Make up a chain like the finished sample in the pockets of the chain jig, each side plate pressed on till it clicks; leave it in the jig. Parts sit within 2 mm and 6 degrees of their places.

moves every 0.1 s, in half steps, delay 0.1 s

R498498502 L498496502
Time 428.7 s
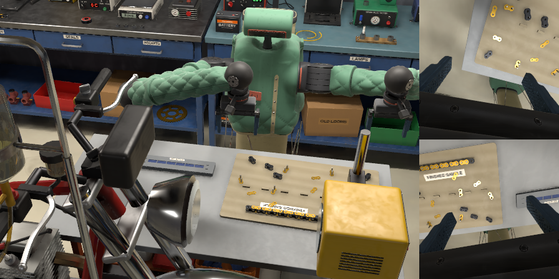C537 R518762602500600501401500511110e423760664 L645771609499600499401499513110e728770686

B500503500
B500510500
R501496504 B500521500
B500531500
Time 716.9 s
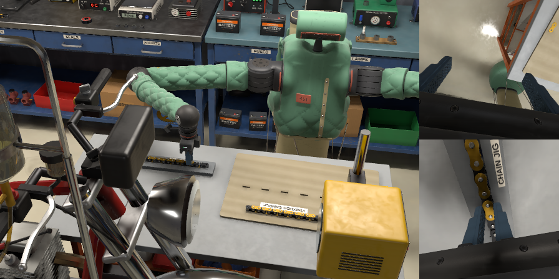C537 R475829644500600500517499599015e416798754 L700770602499600499401499513110e783770679

hold
R502500502
hold
R502502502
hold
R500504502
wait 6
R502502502
R502500502
R502498502
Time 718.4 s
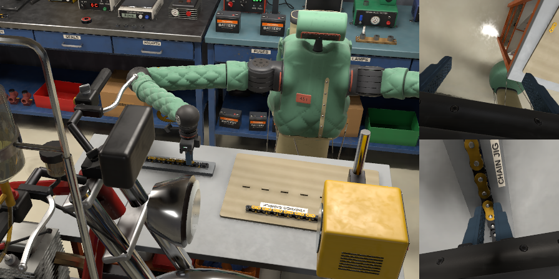C537 R475829644500600500517500599015e416798754 L700770602499600499401499513110e783770679

R500496502
hold
R500494502
hold
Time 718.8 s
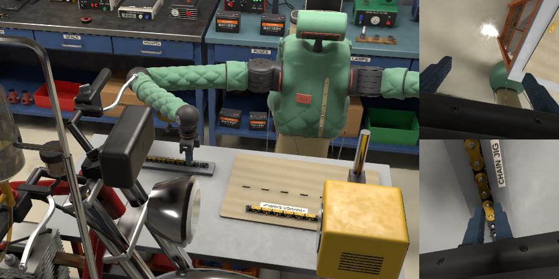C537 R475829644501600501517499599015e416798754 L700770602499600499401499513110e783770679

R502496502
hold
hold
hold
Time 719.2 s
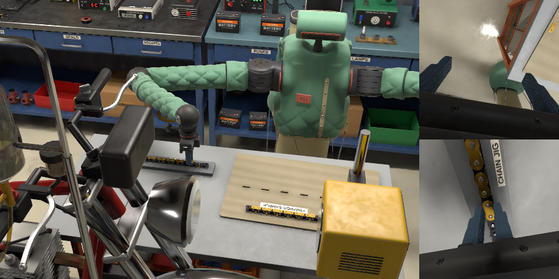C537 R475829644500600501517499599015e416798753 L700770602499600499401499513110e783770679

R500494502
R500492502
R502488502
R503484504
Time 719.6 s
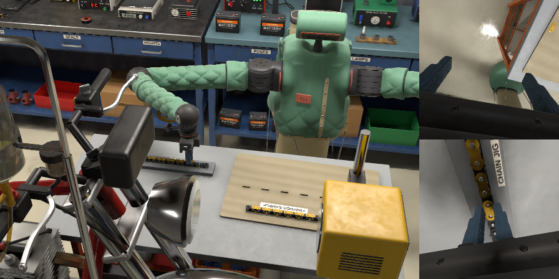C537 R474828644501600500517499599015e416798754 L700770602499600499401499513110e783770679

R502478502
R500474502
R500474502
R500476502
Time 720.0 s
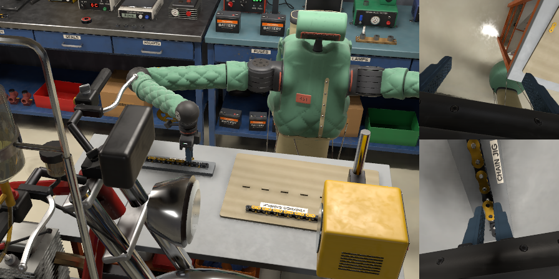C537 R475824644501600501517499599015e416798753 L700770602499600499401499513110e783770679

R502484502
hold
hold
R500498502
R500504502
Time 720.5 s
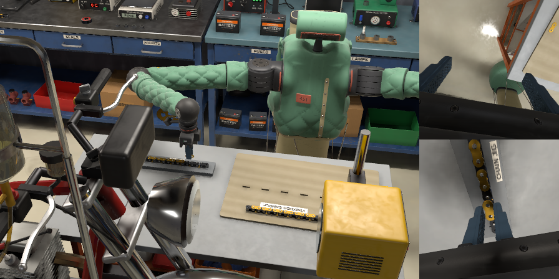C537 R475822644501600501517499599015e416797752 L700770602499600499401499513110e783770679

R500510502
R500516502
R500516502
R500514502
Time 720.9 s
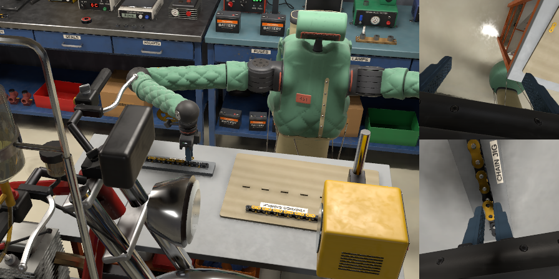C537 R475825644501600501517499599015e416798753 L700770602499600499401499513110e783770679

R502510502
R502506502
hold
R500498502
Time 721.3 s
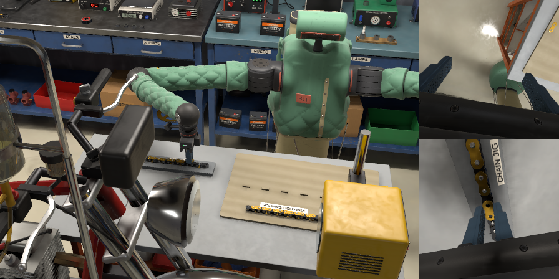C537 R475827644501600501517499599015e416798753 L700770602499600499401499513110e783770679

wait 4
R500498502
hold
hold
R500498502
R502500502
R502500502
R500500502
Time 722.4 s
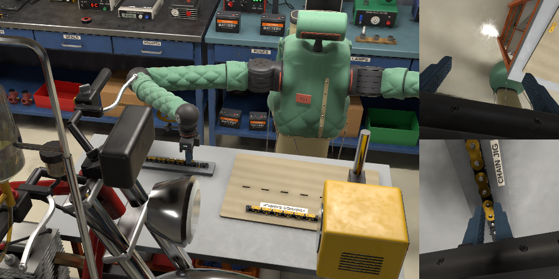C537 R475828644501600501517499599015e416798753 L700770602499600499401499513110e783770679

R500500502
R500500502
R502500502
R502500502
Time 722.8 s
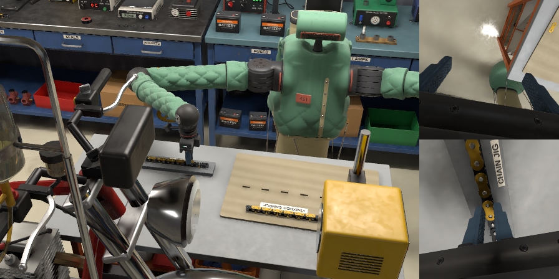C537 R474828644501600501517499599015e416798753 L700770602499600499401499513110e783770679

R502500502
R500500502
R500500502
R500500502
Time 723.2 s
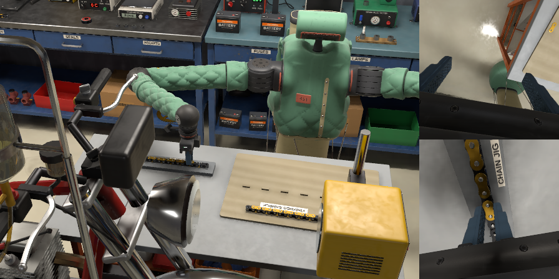C537 R474829644501600501517499599015e416798754 L700770602499600499401499513110e783770679

R500502502
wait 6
R500498502
hold
hold
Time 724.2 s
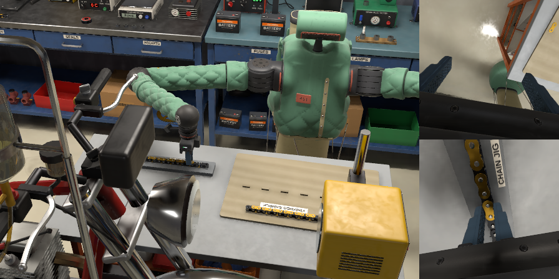C537 R474829644501600500517500599015e416799754 L700770602499600499401499513110e783770679

hold
R500498502500500500515
R500498502500500500505
hold
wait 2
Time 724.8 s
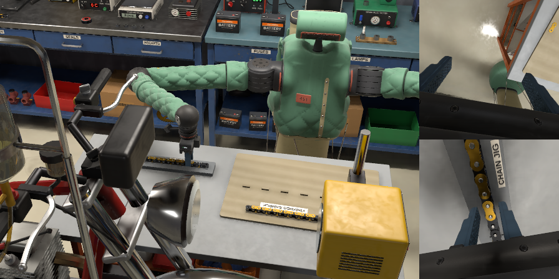C537 R474829644501600501517499599029e416799754 L700770602499600499401499513110e783770679

R502496502
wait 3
R500496502
R500494502
R502492502
R502492502
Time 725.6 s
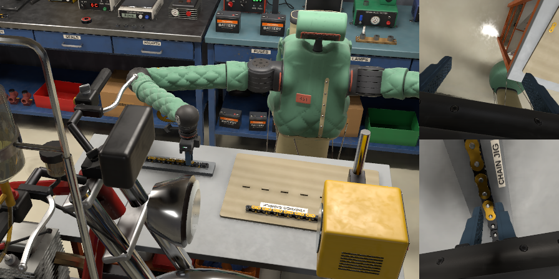C537 R474829644501600501517499599020e416798754 L700770602499600499401499513110e783770679

hold
hold
R500496502
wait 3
R500496502500500500489
hold
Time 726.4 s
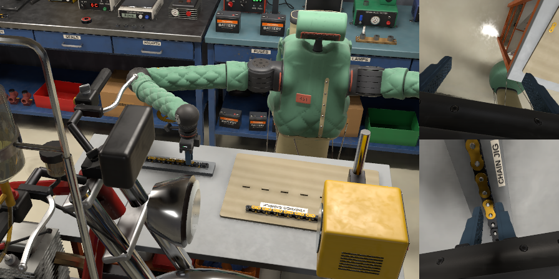C537 R474828644501600501517499599020e416798753 L700770602499600499401499513110e783770679

hold
R502498502
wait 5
R502500502
hold
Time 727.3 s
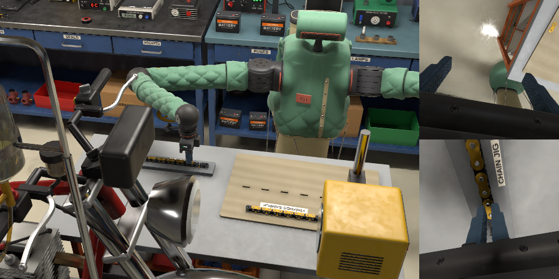C537 R474828644501600501517499599009e416798753 L700770602499600499401499513110e783770679

R500500502
R500500502
R500502502
hold
R500504502
hold
R500498502
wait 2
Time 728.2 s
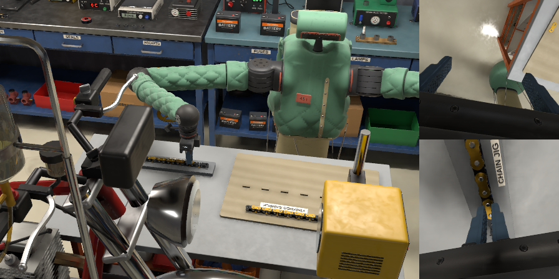C537 R475829644501600500517499599009e416798753 L700770602499600499401499513110e783770679

hold
hold
hold
R500498502500500500512
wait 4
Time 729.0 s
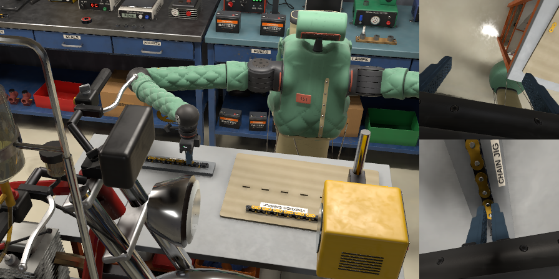C537 R475829644501600501517499599009e416798753 L700770602499600499401499513110e783770679

hold
R502498502
hold
R502498502
hold
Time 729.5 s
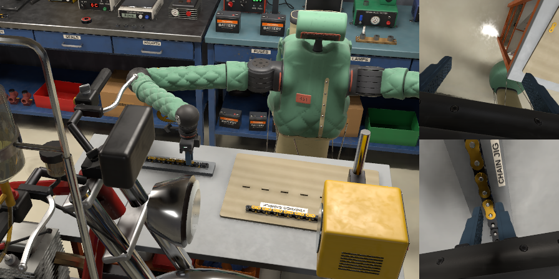C537 R475829644501600501517499599021e416799753 L700770602499600499401499513110e783770679

R500500502
hold
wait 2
R502496502498500500479
hold
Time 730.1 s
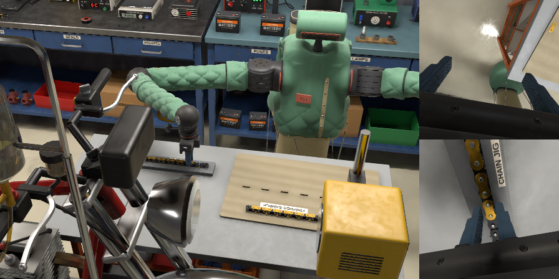C537 R475829644501600501517499599021e416799753 L700770602499600499401499513110e783770679

hold
R500498502
hold
hold
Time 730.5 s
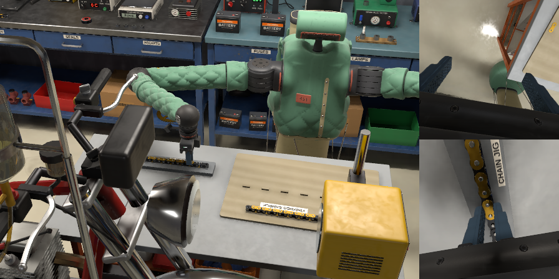C537 R475829644501600500517500599015e416799754 L700770602499600499401499513110e783770679

hold
R500496502
hold
hold
hold
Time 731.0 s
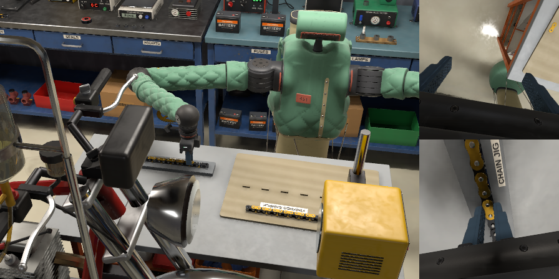C537 R475829644501600500517500599015e416799754 L700770602499600499401499513110e783770679

hold
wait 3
R500494502
hold
hold
